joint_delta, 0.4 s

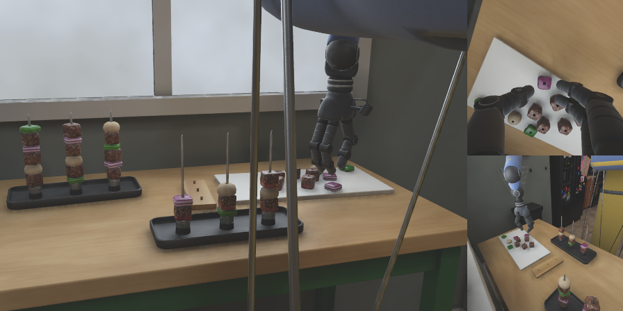R joints 85 43 -122 91 -55 -4 27, 745 -349 81, -1 1 -100, -35 94 1, 40, tips 0 -32 177, 15 30 178, -15 31 178. Torso joints 945. Camera -246 346 414, 89 -38 -26, -39 -92 2

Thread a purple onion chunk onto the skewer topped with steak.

R493499500496506494499499t500500500i500500500m500500500
